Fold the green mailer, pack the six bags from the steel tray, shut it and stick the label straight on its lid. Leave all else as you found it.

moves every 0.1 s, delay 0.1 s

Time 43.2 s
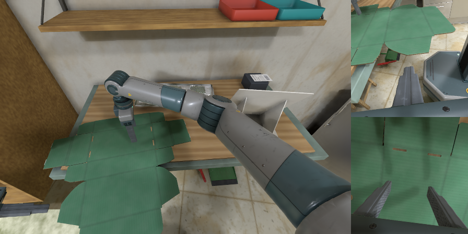C546 R453642361501600499522499403081e533582333 L392653287583553519522500403000e338552218 E500546

R460507489 L502499500
R472513492 L505501501
R485517495 L509503502
R496515498 L512504502
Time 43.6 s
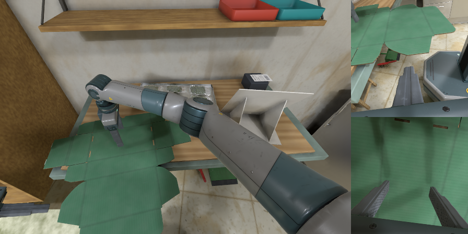C546 R439644358500600500523500403090e519581329 L393653287583553519522500403000e338552218 E500546

R500511499 L514505502
R501507499 L515505502
R501506499 L515506502
R501506499 L515506502
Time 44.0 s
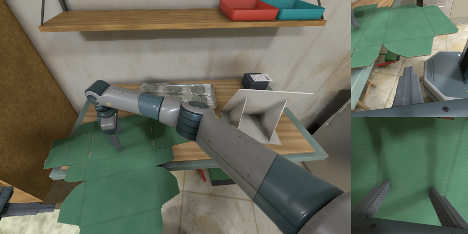C546 R438649357500600500522500403090e518583327 L397655288583553519522500403000e338553222 E500546

R501506499 L514506502
L510504501
hold
L502500500
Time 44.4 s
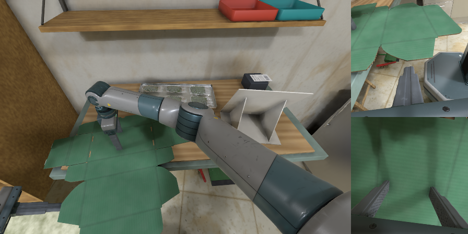C546 R437650358500600500522500403090e517583327 L401657289583553519522500403000e337554225 E500546

hold
hold
L508498501
L514497502
L520496504
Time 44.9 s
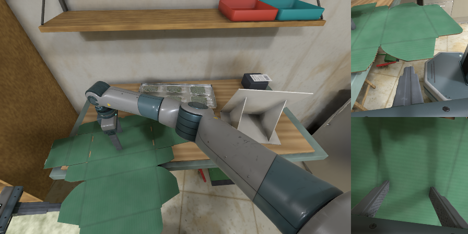C546 R437650358500600500522500403090e517583327 L402657290583553519522500403000e337554225 E500546

L521496505
L521495505
L521495504
R501506499500500500500 L522495504
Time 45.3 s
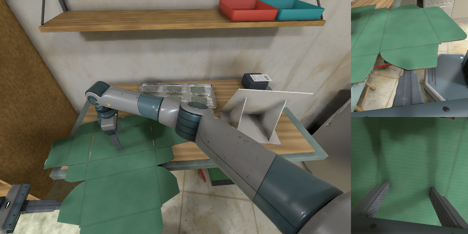C546 R437650358500600500523500403090e517583327 L408656291583553519522500403000e337555226 E500546

L522496504
L522497505
L523496506
L524496506
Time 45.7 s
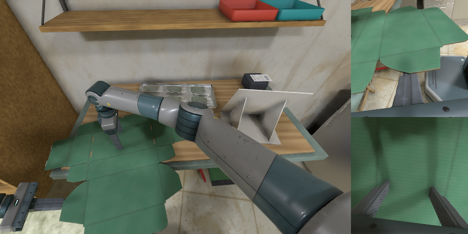C546 R438650359500600500523500403089e517583327 L415655292583553519522500403000e337555228 E500546

L523496506
L517494504
L509490503
L504486502
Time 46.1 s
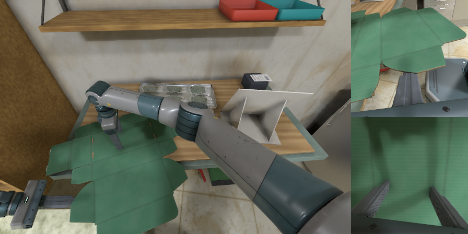C546 R438650358500600500523500403090e517583327 L422654294583553519522500403000e337556231 E500546

L502483502
L502480502
L502476503
L501473504
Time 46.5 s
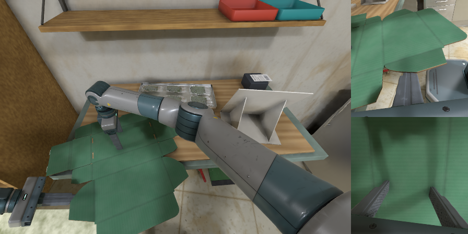C546 R438650358500600500523500403090e517583327 L422648295582553519522500403000e337554227 E500546

L500471505
L499471507e501497485
L498472509
L498473511
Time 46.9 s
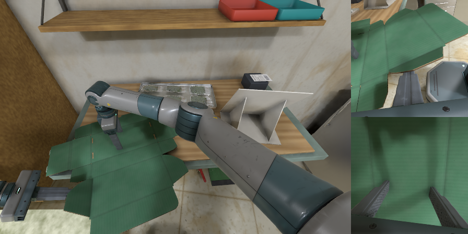C546 R437649358500600500523500403090e517583327 L422640296582554519523500403000e337552223 E500546

L498473513
L498474516
L498475518
L498476520
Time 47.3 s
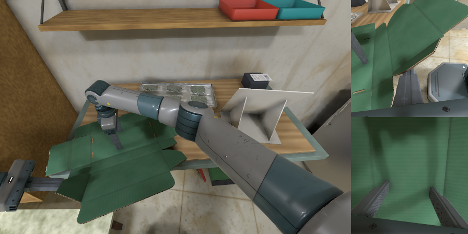C546 R438649358500600500523500403090e517583327 L421631300582554519523500403000e337551221 E500546

L498477522
L497479523
L497481523
L497484522
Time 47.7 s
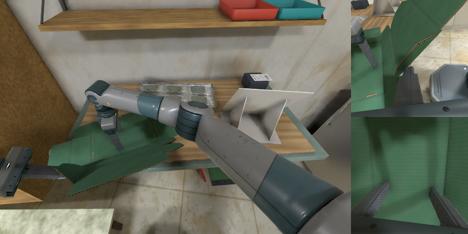C546 R438649358500600500523500403090e517583327 L419624308582554518522500402000e337551224 E500546

L497487521
L498491515
hold
hold
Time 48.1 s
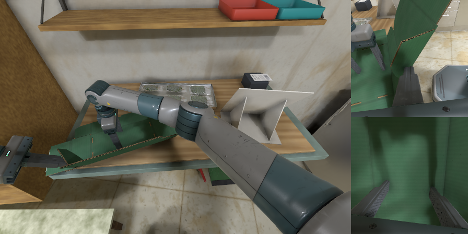C546 R438649358500600500523500403090e517583327 L418620314582554518522499402000e337552227 E500546

hold
hold
L498499497
L495500493
L490500486
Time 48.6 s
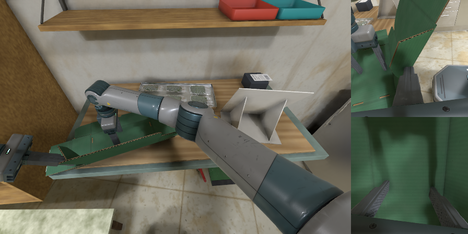C546 R438649358500600500523500403090e517583327 L418620314582554519522500402000e337552226 E500546

L487500482
L482498482
L478496484
L476492487
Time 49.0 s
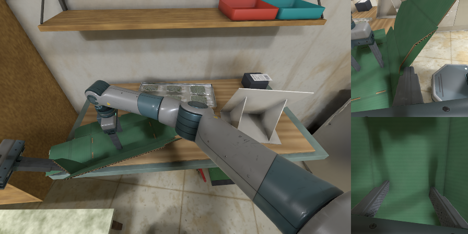C546 R437649358500600500523500403090e517583327 L413620309582553519523500403000e338550220 E500546

L476490490
L476488492
L476489494
L480490495e501502491
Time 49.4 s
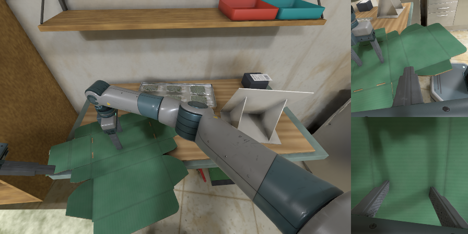C546 R437649358500600500523500403090e517583327 L404617305582553519523500403000e339548214 E500546

L484492497
L491494498
hold
hold
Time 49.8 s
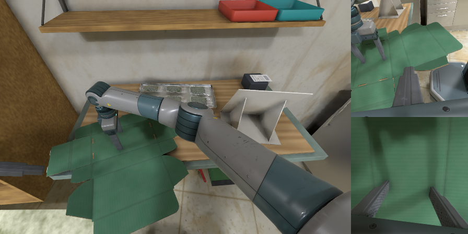C546 R438650358500600500523500403090e517583327 L399616304583553519523500403000e339550212 E500546

hold
L499501508499500503510
L498503517498499507530
L496504530496499512500
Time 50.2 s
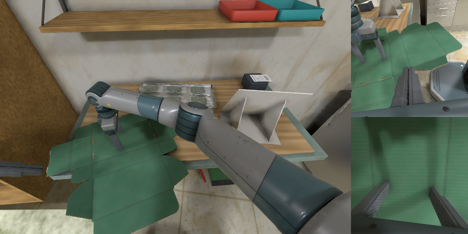C546 R438650358500600500523500403090e517583327 L399616306582555519523500403025e339550214 E500546

L494504539494498516520
L493504546493498518500
L493505548493497519519
L493505548493497520500
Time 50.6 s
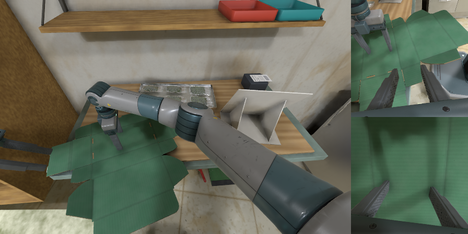C546 R437650358500600500523500403090e517583327 L397618318571569516524497403065e337551228 E500546

L492505548493497520519
L493505548493498520500
L495507547493498520514
L500511546493498520500
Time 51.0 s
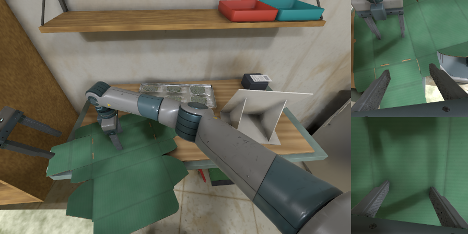C546 R438650358500600500523500403090e517583327 L394619332555582511527495404088e337553243 E500546

L503515544494498519508
L507519543494498518500
L509522541494498517507
L512525539494498517500
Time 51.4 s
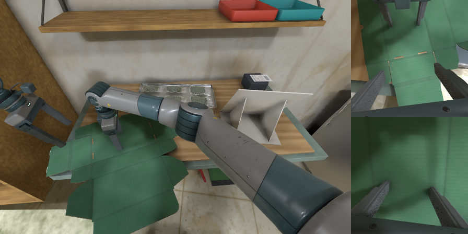C546 R437650358500600500523500403090e517583327 L395625349534594504531493405117e343557270 E500546

L513527537495498517506e527506560
L514527535495498516500e530505559
L514527534495498515505
L513528532495499514500
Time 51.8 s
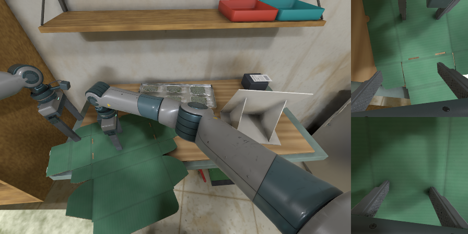C546 R437650358500600500523500403090e517583327 L398633360519598499534492406123e349559285 E500546

L512530529496499513500
L508529519
L505526509
L501517502500500502500
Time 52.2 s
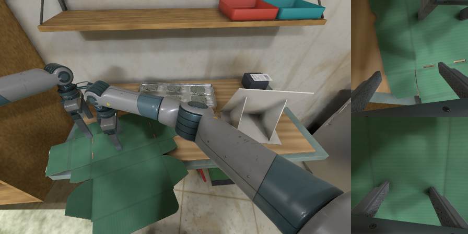C546 R437649358500600500523500403090e517583327 L402642370504600493537492407128e360561300 E500546

hold
hold
hold
hold
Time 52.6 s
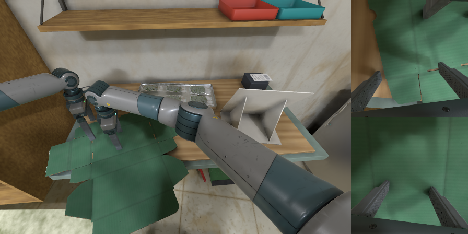C546 R437649358500600500523500403090e517583327 L402646371503600493537493407128e361563302 E500546

L501501499
L502503499
L502504499
L502504499
L502504500
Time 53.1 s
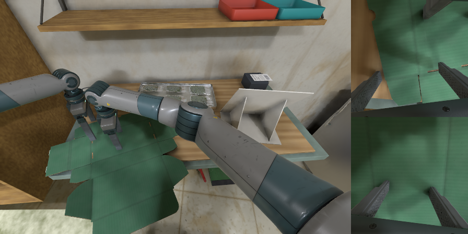C546 R437649358500600500523500403090e517583327 L402647371503600493537493407128e361563302 E500546

L502504500
hold
hold
L501501499500500500497
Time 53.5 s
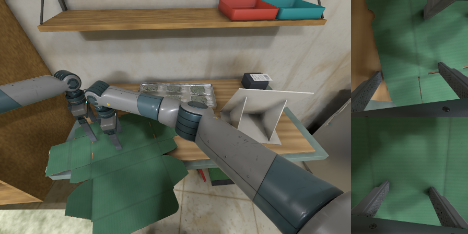C546 R437649358500600500523500403090e517583327 L403649371502600493537493407128e361564302 E500546

hold
L500500499500500500497
hold
L500500499500500500497
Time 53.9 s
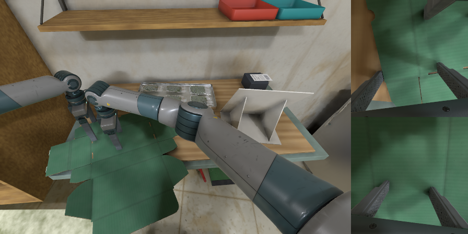C546 R437649358500600500523500403090e517583327 L403649371502600494537493407122e361564302 E500546

hold
L501500499499500500497
hold
L501500499499500500497
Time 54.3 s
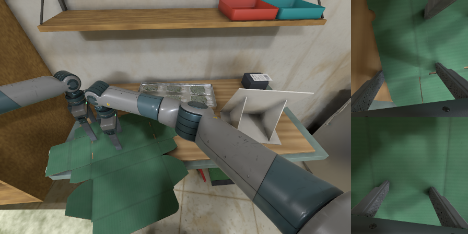C546 R437649358500600500523500403090e517583327 L403649371502600494537494407116e361564302 E500546

hold
L502500498500500500497
hold
L502499498499500499497
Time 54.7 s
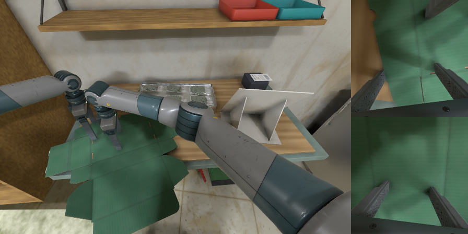C546 R437649357500600500523500403090e517583327 L402649371502600494537494407111e361564302 E500546

hold
L502499497499501499497
hold
L502499497499501500497
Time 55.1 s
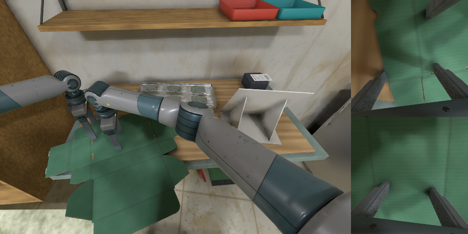C546 R437649357500600500523500403090e517583327 L402649371502600494537494408106e361564302 E500546

L503499498499500500500
L503499498499500500497
hold
L503499497499501499497
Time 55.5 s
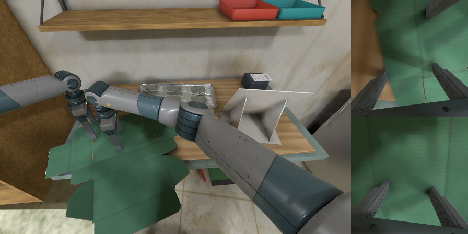C546 R437649357500600500523500403090e517583327 L402649372502600494538494408102e361564302 E500546

hold
L503500497499501499497
hold
L503500498499501499497
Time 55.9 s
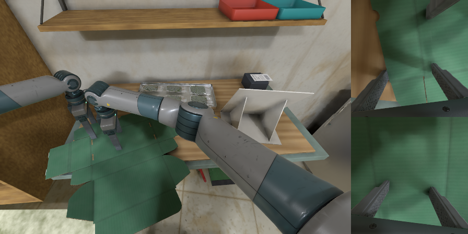C546 R437649357500600500523500403090e517583327 L402649371502600494538494408098e361564302 E500546

hold
L503499497499501500497
hold
L502499497499500500497
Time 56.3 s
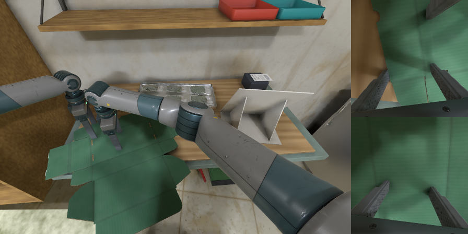C546 R437649357500600500523500403090e517583327 L402649372502600494537494407093e362564302 E500546

hold
L502499498499501499497
hold
L502499498500501499497
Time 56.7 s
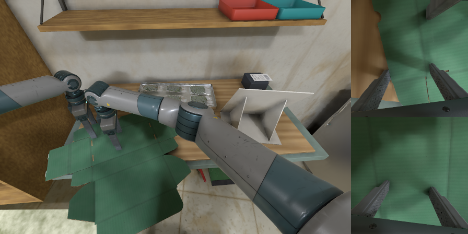C546 R437649357500600500523500403089e517583327 L402649371502600494538494408089e362564302 E500546

hold
L503500497499500500497
hold
hold
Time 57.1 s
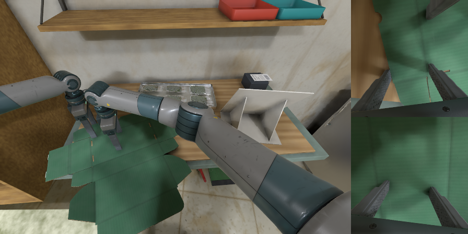C546 R437649357500600500523500403090e517583327 L402649372502600494537494407084e361564302 E500546

hold
L502499498
L502498498
L502496498
L502495498
L502494498
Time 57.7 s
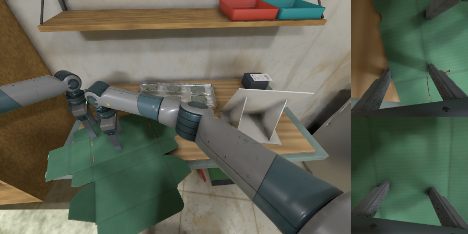C546 R437649357500600500523500403090e517583327 L403648372502600494538494408084e362564302 E500546

L501493498
L500492499
L500492499
L500492499
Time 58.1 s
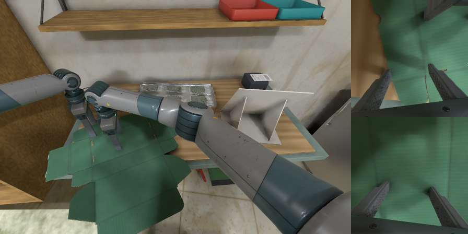C546 R437649357500600500523500403090e517583327 L403646371502600493537493407084e361563302 E500546

L501492498
L501492498
L502492497
hold
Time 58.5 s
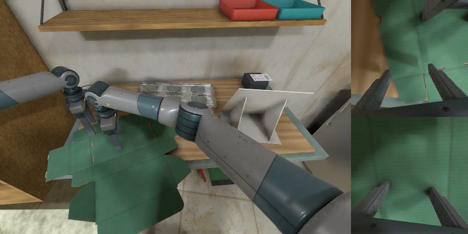C546 R437649357500600500523500403090e517583327 L403644371502600493537493407084e361562302 E500546

hold
hold
hold
R503497499500501500496 L499491497499498497503e498494498
R506487499500500500490 L498482493498495494496
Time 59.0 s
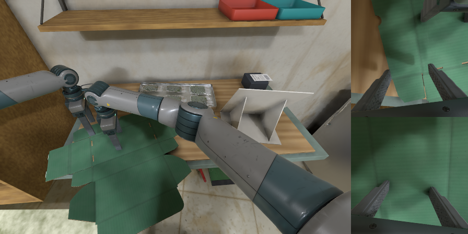C546 R437649357500600500523500403090e517583327 L403643370502600493537493407084e360562302 E500546

R513472499500498500500 L496473487496491490500
R521459496500494500496 L497468480494488488497
R533461494500489500500 L500470475492487486500
R544470491500483500496 L502475473492486485496
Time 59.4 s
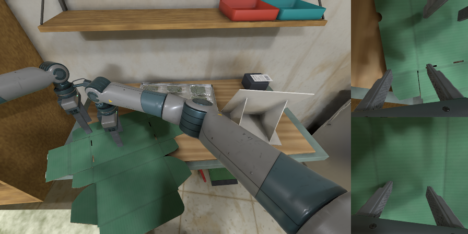C546 R442641357500600500527500404076e525580331 L402635366514598489545484412077e356559295 E500546

R551479490500479500500 L503483472492486484500
R554483489500477500497 L504488471492485484496
R555484489499477500500e554495514 L505490470492485484500
R555485489499477499497e554488513 L505491470492485484496
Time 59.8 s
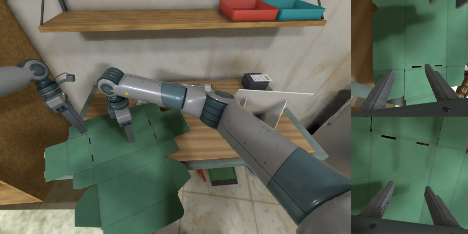C546 R455635354500600501545501411069e538579335 L402630358531594485554469421069e352560288 E500546

R555486489499477499500e554481512 L505493470492486484500
R554486489499476499497e554473510 L505493471492486484495
R552486488499476499500e551475507 L505494471491486484500
R549486488499476499500 L506493472492486484496
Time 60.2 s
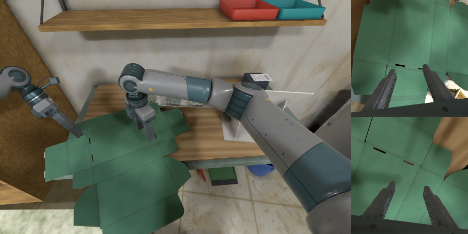C546 R475629351500600501570501428063e562571340 L404627347553583484559450436060e345561275 E500546

R546487487499477499500 L506494472492486484500
R544487487499477500500 L506492473492485484496
R542489487499477500500 L505492473492485484500
R541491487499476500503 L504492473492486484500
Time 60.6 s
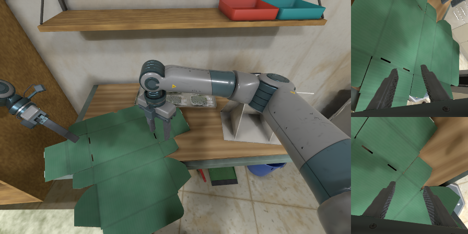C546 R489625347500600501585501447063e573568340 L405626339568572486558436450052e342561266 E500546

R540492486499476499500 L504493477493488486500
R539493486499477499495 L503494482495491489500
R538494486500477499500 L502495489497494494500
R537495486500477500500 L501497494498497497503
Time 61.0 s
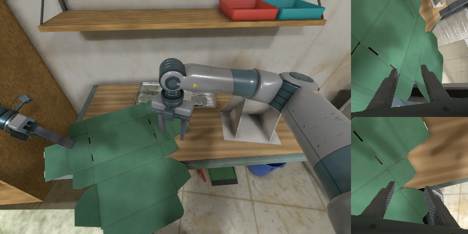C546 R503622343500600501597500475061e589566338 L407623331581558492553423464052e339560255 E500546

R536495485499477500500
R536494484499477500500 L501499499500500500495
R535494484499477499500
R535493484500477499500 L501499499
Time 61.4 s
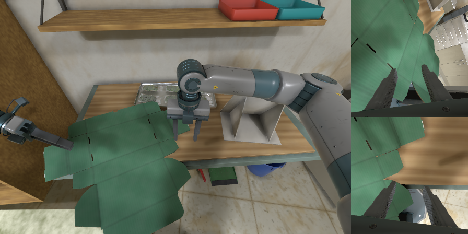C546 R515621338500600500600500502061e601565335 L406623330582557493552421466049e338560254 E500546

R536493485500477500500
R536493485500477500500
R536494485500477500500 L501499499500500500500
R535495484500477499500
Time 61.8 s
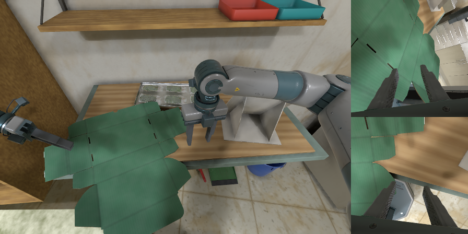C546 R525619334500600501597500525061e610564331 L406623331582557493552422466050e338560254 E500546

R535495485499477499500
R534495485499477500500
R530496488499481500500
R524497490500485500500
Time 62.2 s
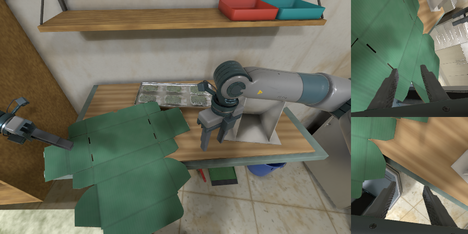C546 R538617329500600500585500553061e623563323 L406623331582557493552421466050e338560254 E500546

R515498493500491500500
L501499499
hold
hold
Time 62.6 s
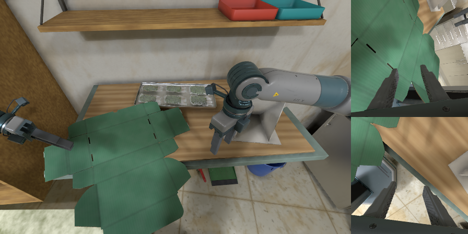C546 R542616327500600500579500561061e626563321 L406623331582557493552422466050e338560255 E500546

hold
hold
hold
L501498498
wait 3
